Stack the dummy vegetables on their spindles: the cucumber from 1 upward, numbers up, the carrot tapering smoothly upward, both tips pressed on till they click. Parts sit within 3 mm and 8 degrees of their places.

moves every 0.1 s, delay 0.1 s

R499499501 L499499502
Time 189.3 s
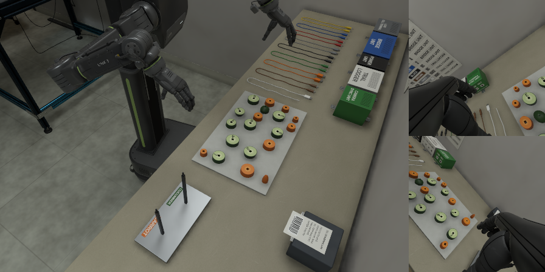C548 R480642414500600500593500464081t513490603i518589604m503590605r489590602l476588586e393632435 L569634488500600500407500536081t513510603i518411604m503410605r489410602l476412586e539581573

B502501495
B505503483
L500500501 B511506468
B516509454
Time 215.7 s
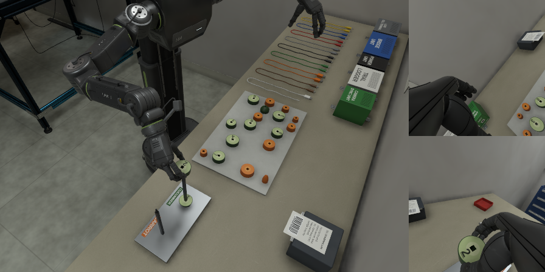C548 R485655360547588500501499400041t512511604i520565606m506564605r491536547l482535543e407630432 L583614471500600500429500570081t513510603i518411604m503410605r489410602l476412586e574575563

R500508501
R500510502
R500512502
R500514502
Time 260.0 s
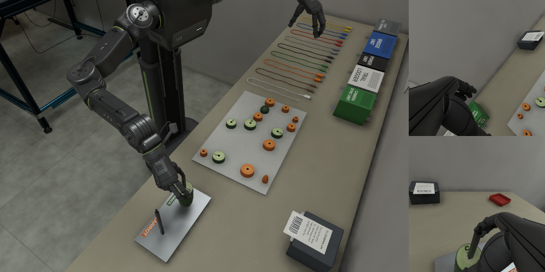C548 R485672359544589510522500403065t513500605i520578606m506577605r492534554l482533549e408635432 L583614470500600500429500570081t513510603i518411604m503410605r489410602l476412586e574576563

R512444518500495500500r500500501
R522460534500491500500
R533477548500485500500e501495499
R538490556500481500500
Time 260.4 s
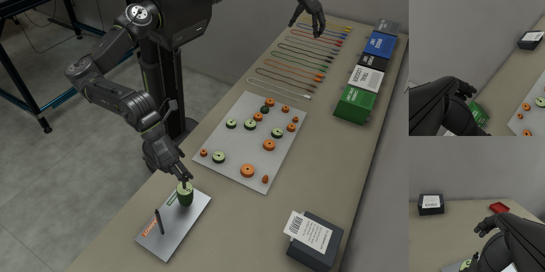C548 R488654363544589512526500404065t513500605i520578606m506577605r492534555l482533550e408631431 L583614471500600500429500570081t513510603i518411604m503410605r489410602l476412586e574576563

R540499559500478500500
R541505560500476500500
R540509558501475500500
R540511557501475499500
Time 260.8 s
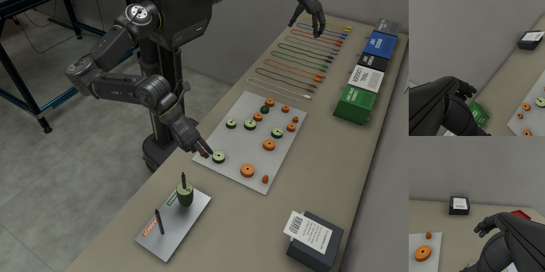C548 R501652381540589521546500411065t513500605i520578606m506577605r492534555l482533550e409631431 L583614471500600500429500570081t513510603i518411604m503410605r489410602l476412586e574576563

R538513554501475499500
R537515553501474499500
R536517551501474500500
R535519550500475500500
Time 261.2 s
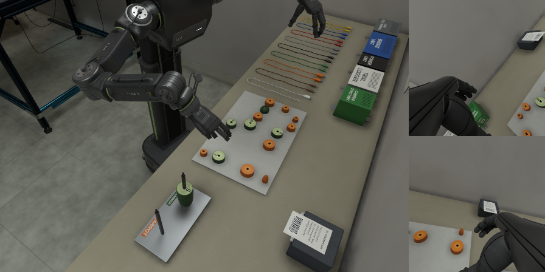C548 R513656398533589532569500427065t513500605i520578606m506577605r492534555l482533550e414635429 L583614471500600500429500570081t513510603i518411604m503410605r489410602l476412586e574576563

R534520549500475500500e529515496
R534522549500475499500e531515497
R534524549501475499500
R535526549501475499500
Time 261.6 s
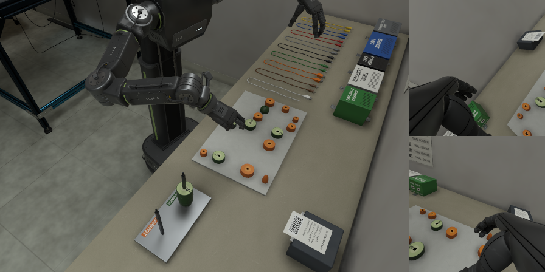C548 R524663414523589540586500449065t513500605i520578606m506577605r492534555l482533550e423640428 L583614471500600500429500570081t513510603i518411604m503410605r489410602l476412586e574575563

R536527550501475500500
R537529552500475500500
R537532553500476500500
R535536552500478500500
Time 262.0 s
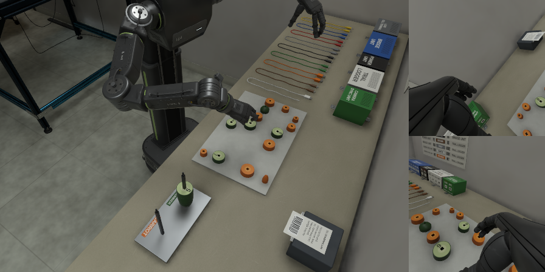C548 R535672429511588545597501475065t513500605i520578606m506577605r492534555l482533550e435646428 L583614471500600500429500570081t513510603i518411604m503410605r489410602l476412586e574575563

R529541544500480499500
R522545533500483499500
R513542521500489499500
R506535511
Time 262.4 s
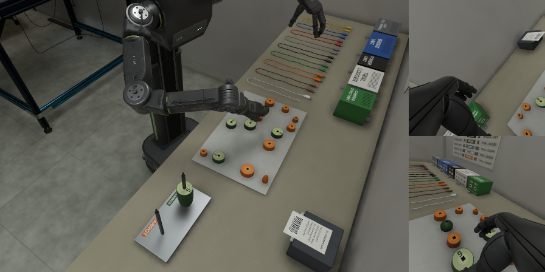C548 R545684443500588547600500498065t513500605i520578606m506577605r492534555l482533550e448654432 L583614471500600500429500570081t513510603i518411604m503410605r489410602l476412586e574575563

R502522505
hold
hold
hold
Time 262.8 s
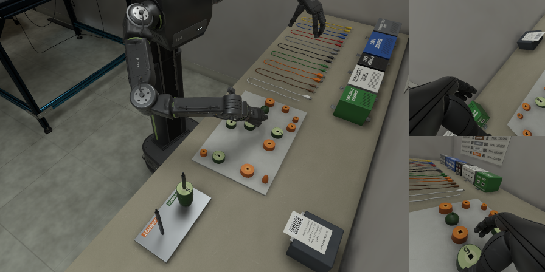C548 R547693446499588547600500503065t513500605i520578606m506577605r492534555l482533550e451658434 L583614471500600500429500570081t513510603i518411604m503410605r489410602l476412586e574575563

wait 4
R499500500
hold
hold
R499499500
hold
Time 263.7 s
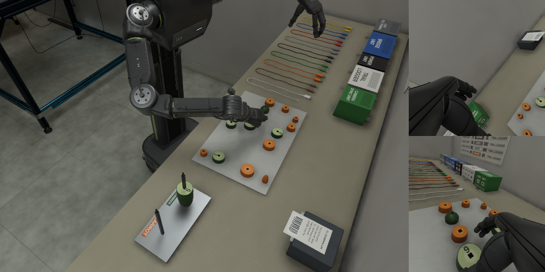C548 R547694446499588547600500503065t513500605i520578606m506577605r492534555l482533550e451658434 L583614471500600500429500570081t513510603i518411604m503410605r489410602l476412586e574575563

hold
R499508501500499500500t500505500i500496500m500495500
R499516501
R499519502i500496500m500495500
R499516501t500504500i500496500m500495500
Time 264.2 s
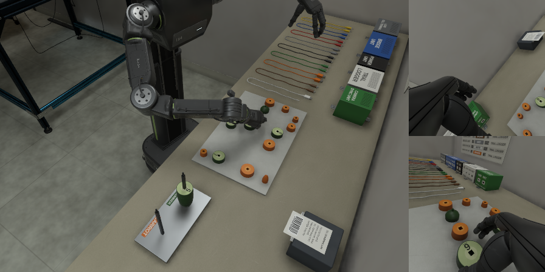C548 R547697446498588547600500504057t513504605i520574605m506573605r492534555l482533550e451659435 L583614471500600500429500570081t513510603i518411604m503410605r489410602l476412586e574575563

R499510501t500504500i500496500m500495500
Rt500504500i500496500m500495500
Rt500504500i500496500m500495500
Rt500504500i500495500m500495500
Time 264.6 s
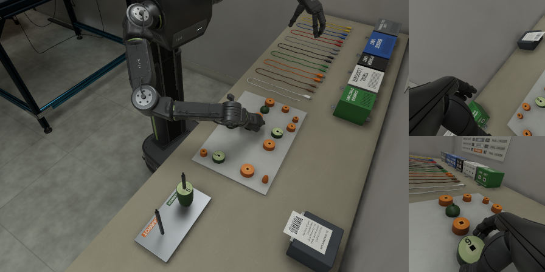C548 R547700446498588547600500504048t513508605i520570605m506568605r492534555l482533550e451661436 L583614471500600500429500570081t513510603i518411604m503410605r489410602l476412586e574575563

Rt500499500i500495500m499500500
Ri500495500
Rt500503500i500499500m500498499
Rt500511500i500498500m500495499r500500499l500500499
Rt500516498i499496499m500493498r500500497l501500498
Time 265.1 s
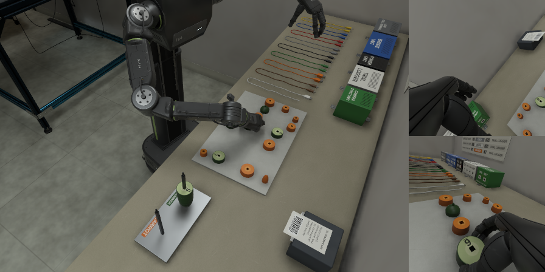C548 R547700446498588547600500504046t513508605i520566606m505566605r492534555l482533550e451661436 L583614471500600500429500570081t513510603i518411604m503410605r489410602l476412586e574575563

Ri499494499m500493499
Rt501515498i499492499m500492498l501500498
R500498501t501514498r500500498l500500498
R499493501r500500498l500500498e501494497
R499486501r500500498l500500498
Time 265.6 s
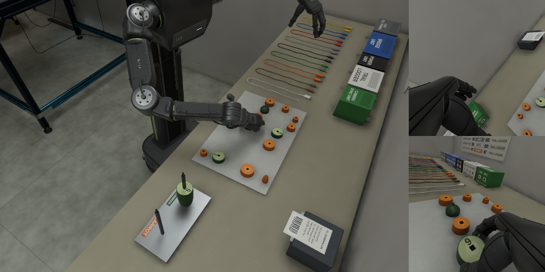C548 R547700446498588547600500504043t513510604i520566605m505566605r492534552l482533547e451661436 L583614471500600500429500570081t513510603i518411604m503410605r489410602l476412586e574575563

R498473500500502500500
R497461497500504500500i499493499r500500498l500501498
R490451488500510500500
R483446478500515500500
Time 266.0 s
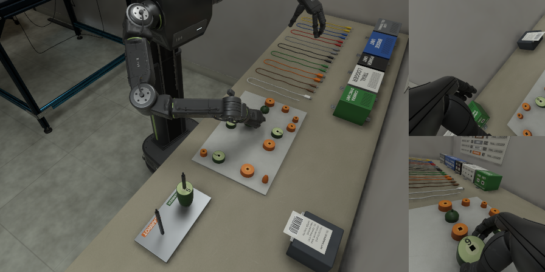C548 R546693445499588547600500502043t513510604i520566605m505565605r492534550l482534545e450657434 L583614471500600500429500570081t513510603i518411604m503410605r489410602l476412586e574575563

R474450467500520500500r500501498l500501498
R469458461500523500500
R467465458500524500500
R467470458500525500500
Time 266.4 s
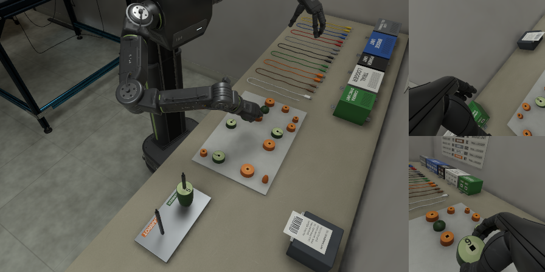C548 R540678436508588546598500483043t513510604i520566605m505565605r492535548l482535543e440650430 L583614471500600500429500570081t513510603i518411604m503410605r489410602l476412586e574575563

R468473459500525500500r500501500
R469475460500525500500
R470476462500525500500e469480499
R471476463500525500500
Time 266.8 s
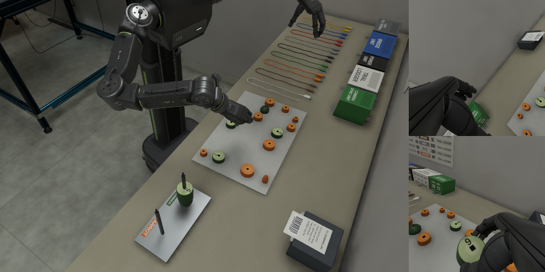C548 R530669423520588542590500456043t513510604i520566605m505565605r492535547l482535543e428644428 L583614471500600500429500570081t513510603i518411604m503410605r489410602l476412586e574575563

R471478463500525500500
R471479464500525500500
R471481463500525500500
R471482463500525500500
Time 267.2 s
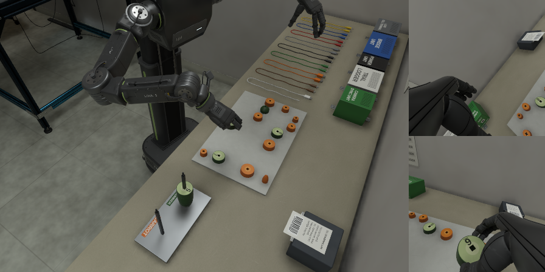C548 R521662410531588535574500433043t513510604i520566605m505565605r492536547l482535543e418638429 L583614471500600500429500570081t513510603i518411604m503410605r489410602l476412586e574575563

R471483462500525500500
R470485461500525500500
R469486460499525500500
R469488460499525500500
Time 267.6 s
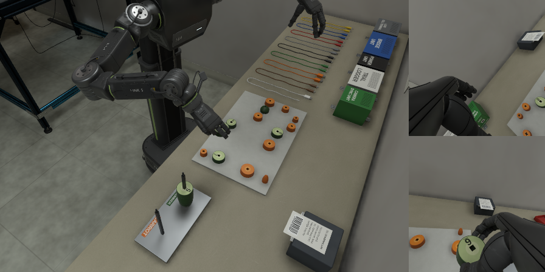C548 R512657397540588525553500415043t513510604i520566605m505565605r492536547l482535543e412635430 L583614471500600500429500570081t513510603i518411604m503410605r489410602l476412586e574575563

R468489458499525500500
R466491456500525500500
R463493452500525500500
R462495450500525500500
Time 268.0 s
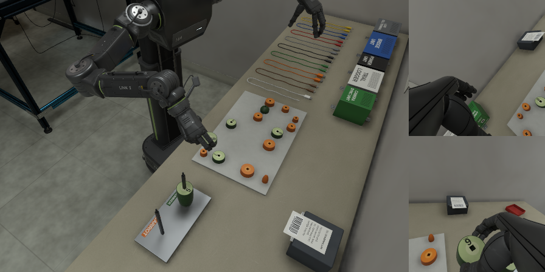C548 R502653383545588513528500404043t513510604i520566605m505565605r492536547l482535543e408632431 L583614471500600500429500570081t513510603i518411604m503410605r489410602l476412586e574575563

R462498450499523500500
R465500454499520500500
R473504464499513501500e502498499
R481506475499508501500
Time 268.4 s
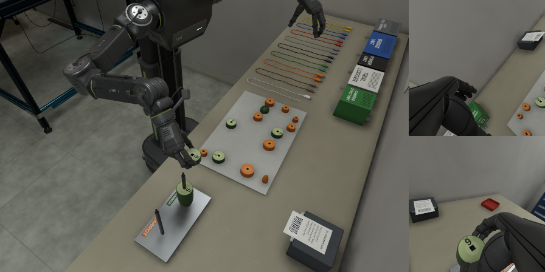C548 R490653367547588502503500400043t513510604i520566605m505565605r492536547l482535543e407631432 L583614470500600500429500570081t513510603i518411604m503410605r489410602l476412586e574575563

R489506486
R494503494
hold
hold
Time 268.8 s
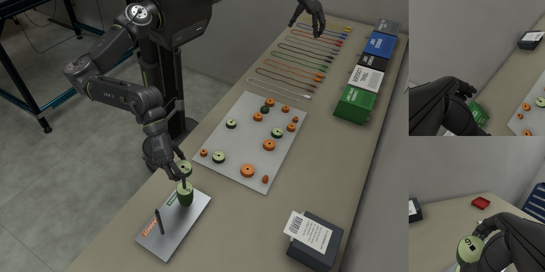C548 R485655360547588498496500400043t513510604i520566605m505565605r492536547l482535543e407631431 L583614470500600500429500570081t513510603i518411604m503410605r489410602l476412586e574575563

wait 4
R501498503
hold
hold
hold
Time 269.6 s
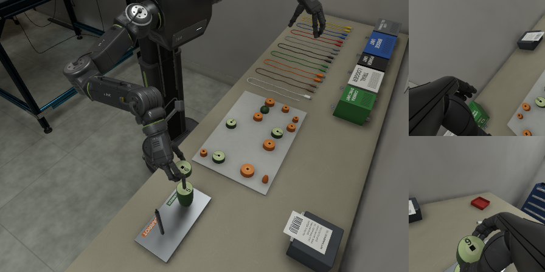C548 R485655360547588498496500400043t513510604i520566605m505565605r492536547l482535543e407631432 L583614470500600500429500570081t513510603i518411604m503410605r489410602l476412586e574575563

hold
R500500501
R500501500500499501500
R499505500
R499508501
R499510501
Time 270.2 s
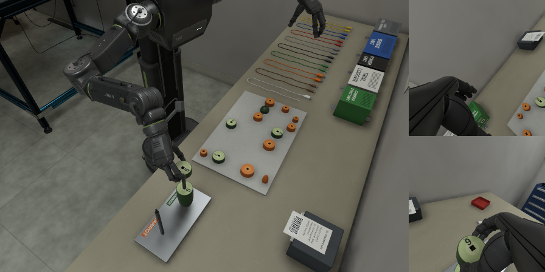C548 R485655360546589498497500400043t513510604i520566605m505565605r492536547l482535543e407631431 L583614471500600500429500570081t513510603i518411604m503410605r489410602l476412586e574575563

R500511502
R500514502
R500517502
R500524501
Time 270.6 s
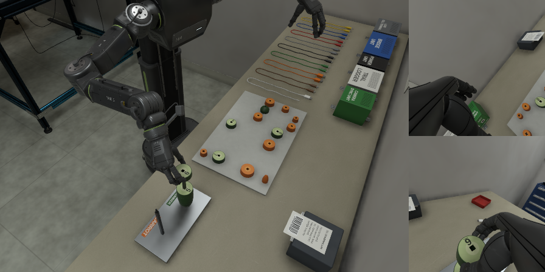C548 R485659360546589498497500400043t513510604i520566605m505565605r492536547l482535543e407632432 L583614471500600500429500570081t513510603i518411604m503410605r489410602l476412586e574575563

R500530502
R500534502
R500532502
R500526502
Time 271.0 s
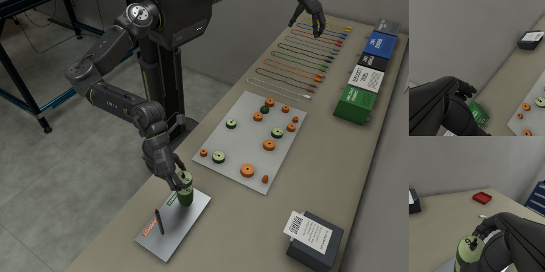C548 R485668359546589498497500400043t513510604i520566605m505565605r492536547l482535543e407634432 L583614471500600500429500570081t513510603i518411604m503410605r489410602l476412586e574575563

R500519502
hold
hold
R500501502
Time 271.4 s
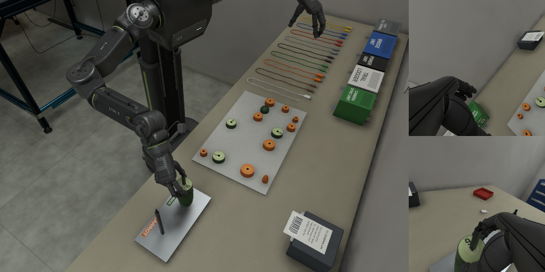C548 R485676359546589498497500400043t513510604i520566605m505565605r492536547l482535543e407636433 L583614470500600500429500570081t513510603i518411604m503410605r489410602l476412586e574575563

hold
hold
hold
Rt501511499i500495499m500494499
Rt500504500i500498500m500498500
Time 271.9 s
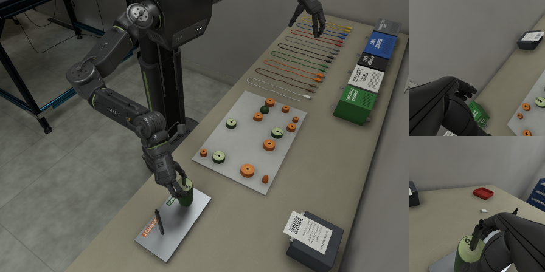C548 R485676360546589498497500400043t513510604i520566605m505565605r492536547l482535543e407636433 L583614470500600500429500570081t513510603i518411604m503410605r489410602l476412586e574575563

Rt500499500i500501500m500501500
Rt500499500i500501500m500501500
Rt500498500i500502500m500502500
Rt500498500i500502500m500502500
Rt500495500i500506500m500506500r500500501l500499501
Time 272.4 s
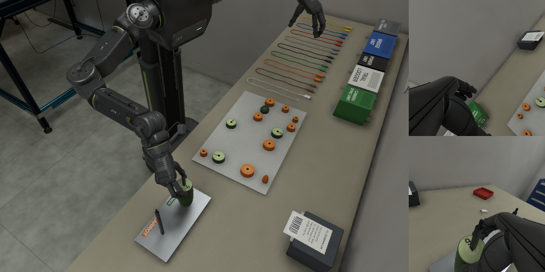C548 R485676360546589498497500400047t513508604i520568605m505568605r492536547l482535543e407636433 L583614471500600500429500570081t513510603i518411604m503410605r489410602l476412586e574575563

Rt500493500i500509500m500509500r500499504
Rt500495500i500507500r500499503l500499503
Rr500499505
R500497501l501499505
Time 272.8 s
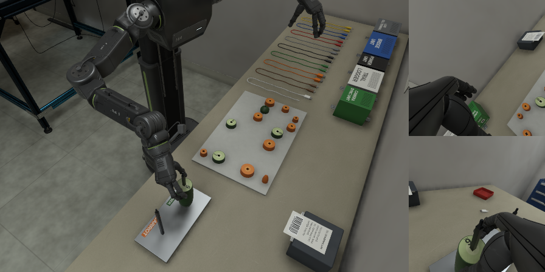C548 R485676360546589498497500400062t513502605i520576606m505576605r492535550l482534544e407636433 L583614471500600500429500570081t513510603i518411604m503410605r489410602l476412586e574575563

R500490501r500499504
R500480501r500500502l501499503
R500465502r500500502
R500452503l500500501
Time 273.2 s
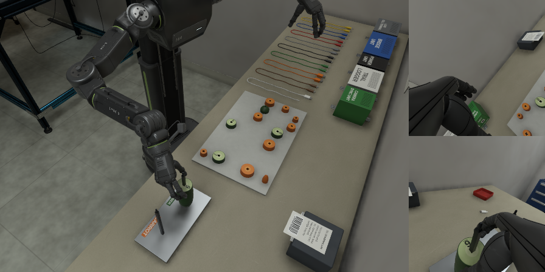C548 R485674359546589498497500400063t513501604i520577605m505577605r492534555l482533549e407636432 L583614470500600500429500570081t513510603i518411604m503410605r489410602l476412586e574575563

R503442507
R507440513500498500500
R516456529500495500500
R526478545500491500500
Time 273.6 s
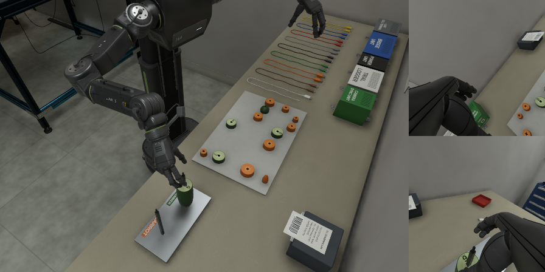C548 R486658361546589498497500400063t513501604i520577605m505577605r492534556l482533550e407632432 L583614471500600500429500570081t513510603i518411604m503410605r489410602l476412586e574575563

R532498556500488500500e499498500
R535512560500486500500e498501501
R535523559501484499500
R534532558501483499500
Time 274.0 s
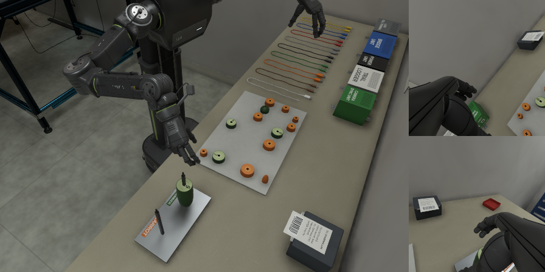C548 R495654376546589503508499400063t513501604i520577605m505577605r492534556l482533550e406631432 L583614471500600500429500570081t513510603i518411604m503410605r489410602l476412586e574575563

R532540555501482499500
R530546551501482499500
R527552546501482499500
R523557541501484500500
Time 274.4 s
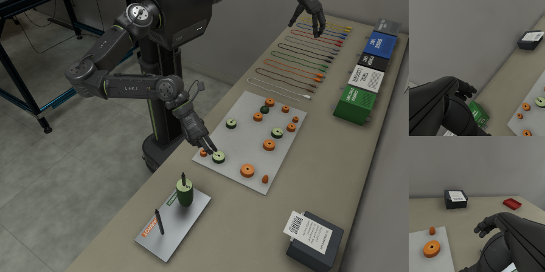C548 R506665393545589511526499403063t513501604i520577605m505577605r492534556l482533550e407634432 L583614471500600500429500570081t513510603i518411604m503410605r489410602l476412586e574575563

R518558532501486500500
R512557523500489500500
R507548514500492499500
R503538508
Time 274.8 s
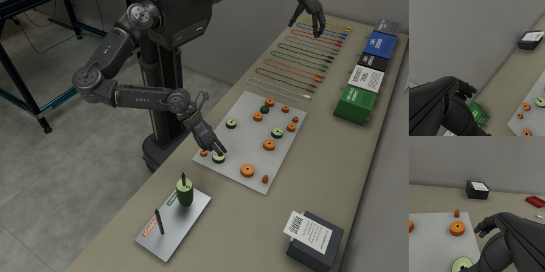C548 R512683404542589519541500409063t513501604i520577605m505577605r492534556l482533550e410642433 L583614471500600500429500570081t513510603i518411604m503410605r489410602l476412586e574575563

R501523504
hold
hold
hold
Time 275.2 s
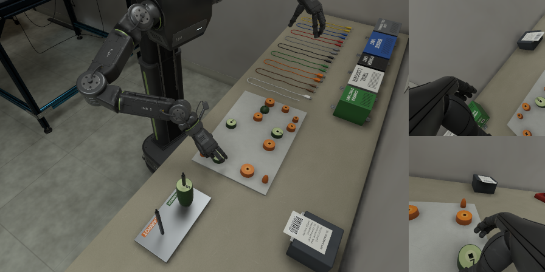C548 R513693405542588521545500411063t513501604i520577605m505577605r492534556l482533550e410645434 L583614471500600500429500570081t513510603i518411604m503410605r489410602l476412586e574575563

hold
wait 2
R500508501t500503500i500498500m500497500
R500516501t500505500i500496500m500495500
R500519501t500505500i500496500m500495500
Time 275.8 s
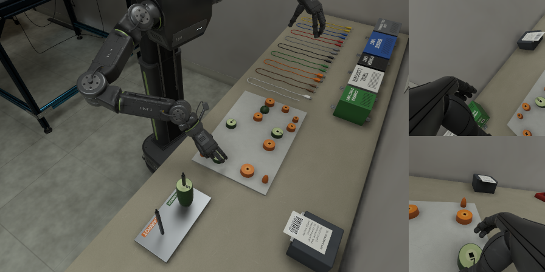C548 R513694405542588521545500411062t513502604i520576605m505577605r492534556l482533550e411646434 L583614471500600500429500570081t513510603i518411604m503410605r489410602l476412586e574575563

R499516500t500505500i500496500m500495500
R499510501t500505500i500496500m500495500
Rt500505500i500495500m500495500
Rt500504500i500495500m500495500
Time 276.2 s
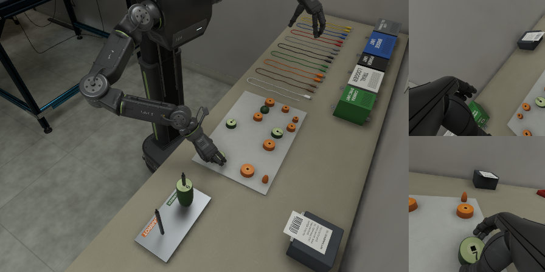C548 R513700405542588521545500411050t513508604i520571605m505570605r492534556l482533550e411648434 L583614471500600500429500570081t513510603i518411604m503410605r489410602l476412586e574575563

Rt500504500i500495500m500495500
Rt500499500i500495500m501500500
Ri500495500m500501500
Rt500505500i500499500m500498500
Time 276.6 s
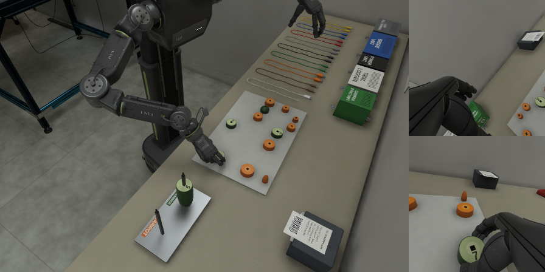C548 R513700405542588521545500411044t513509605i520565606m506567605r492534556l482533550e411648434 L583614471500600500429500570081t513510603i518411604m503410605r489410602l476412586e574575563

Rt500512499i499498499m499494499r500500498l500500498
Rt501517498i499495499m500492498
R500499501t501514498r500500497l501500498
Rt501514498i500492499m500492498l501501498
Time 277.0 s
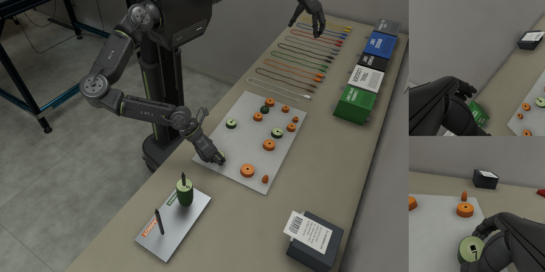C548 R513700405542588521545500411042t513512604i520566605m505566605r492534553l483533548e411648434 L583614471500600500429500570081t513510603i518411604m503410605r489410602l476412586e574575563

R500498501r500500498
R500493501r500500498l500500498e501494497
R500486501e500493497
R499473501i499493499r500500498l500500498e498488496
R498461499500501500500e496484496
